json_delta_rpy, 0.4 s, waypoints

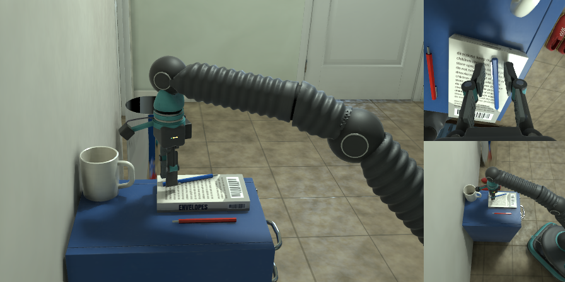R 682 278 51, 0 0 -100, 89 -46 0, 28. Camera -9 985 610, 57 -70 -43, -77 -64 3

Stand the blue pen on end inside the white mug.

{"arm": {"position": {"x": 0.0, "y": 0.5, "z": -5.7}, "rotation": {"roll": 0.0, "pitch": 0.1, "yaw": -0.1}, "grip": 0.32}}
